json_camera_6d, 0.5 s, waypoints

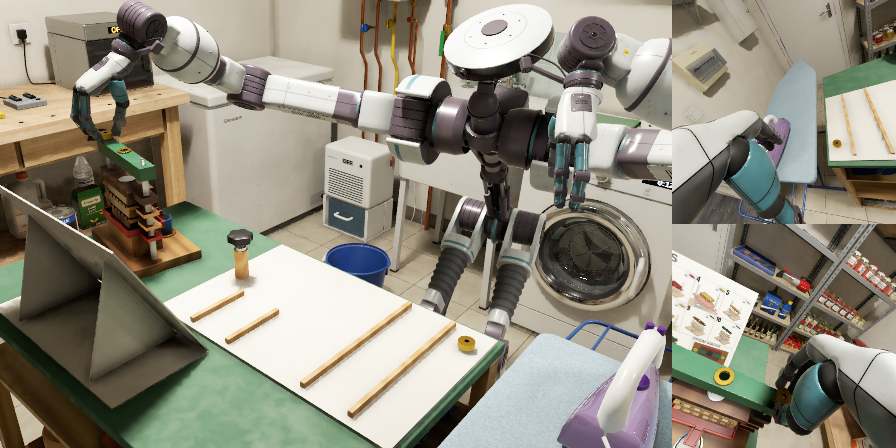R -520 -212 1351, -2 90 44, -84 22 -49, 22, tips 21 37 153, 34 79 154, 9 80 154. L 401 -72 1075, -3 90 44, 18 -43 88, 119, tips 21 14 152, 30 -130 154, 6 -130 154. Camera 684, 3 -90 -44
{"right": {"position": [-0.520, -0.212, 1.351], "rotation": [0.536, 0.379, -0.754, -0.844, 0.222, -0.489], "gripper": 0.022, "thumb": [0.021, 0.037, 0.153], "index": [0.034, 0.079, 0.154], "middle": [0.009, 0.080, 0.154]}, "left": {"position": [0.401, -0.072, 1.075], "rotation": [-0.984, -0.100, 0.146, 0.176, -0.432, 0.884], "gripper": 0.119, "thumb": [0.021, 0.014, 0.152], "index": [0.030, -0.130, 0.154], "middle": [0.006, -0.130, 0.154]}}

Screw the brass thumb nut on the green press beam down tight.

{"right": {"position": [-0.519, -0.213, 1.350], "rotation": [-0.186, 0.429, -0.884, -0.982, -0.103, 0.157], "gripper": 0.008, "thumb": [0.020, 0.037, 0.153], "index": [0.034, 0.078, 0.154], "middle": [0.008, 0.079, 0.155]}, "left": {"position": [0.401, -0.072, 1.075], "rotation": [-0.984, -0.101, 0.146, 0.176, -0.432, 0.885], "gripper": 0.119, "thumb": [0.021, 0.014, 0.152], "index": [0.030, -0.130, 0.154], "middle": [0.006, -0.130, 0.154]}}
